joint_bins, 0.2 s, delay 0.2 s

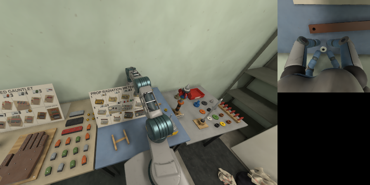R joints 8 -14 59 49 1 69 -41, 761 32 45, 5 0 -100, 69 72 3, 37, tips 0 -28 157, 28 0 157, 0 28 157, -28 0 157. Torso joints 592. Base. Camera 21 142 725, 71 -19 -68, -25 -97 0

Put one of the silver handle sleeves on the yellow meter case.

128 128 128 128 128 128 128 49 128 132 128 125 128 128 128 125 128 132 128 128 128 128 128 128
